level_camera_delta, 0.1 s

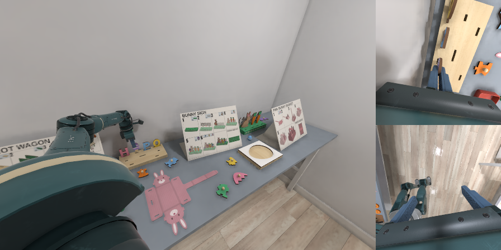R 458 173 -167, 0 100 0, 75 0 -66, 110. L -339 503 621, 8 100 4, 46 0 -89, 5. Base. Head 41 30. Camera 591, 0 50 87, 100 0 0

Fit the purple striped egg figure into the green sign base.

R500500500 L514453501500500500495 B500500500 E499500
